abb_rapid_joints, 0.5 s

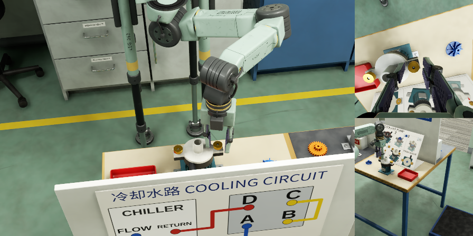R joints -59 106 74 100 71 102 154, 704 54 122, 0 0 -100, 33 95 0, 40. Torso joints 555. Camera 1504 -140 1115, -67 8 -73, 17 98 -5
MoveAbsJ [-58.9,106.0,74.3,99.6,71.4,102.2,154.2], vmax, fine, tool0;
g_MoveTo 39.6;
Set_torso [555.0];

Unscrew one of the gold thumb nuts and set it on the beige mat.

MoveAbsJ [-59.0,105.8,74.4,99.9,71.5,102.1,154.1], vmax, fine, tool0;
g_MoveTo 13.6;
